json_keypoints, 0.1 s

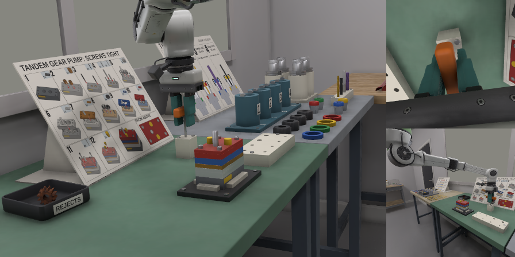R 747 -453 932, -1 -3 -100, 92 -39 0, 22. Base. Camera 612 724 1169, 10 -97 -21, -99 -8 -6
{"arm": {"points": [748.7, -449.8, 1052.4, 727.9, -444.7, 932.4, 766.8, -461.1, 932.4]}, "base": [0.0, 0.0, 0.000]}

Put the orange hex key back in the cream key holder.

{"arm": {"points": [748.6, -449.7, 1052.6, 710.7, -437.5, 932.6, 784.1, -468.4, 932.7]}, "base": [-0.2, 0.0, 0.000]}
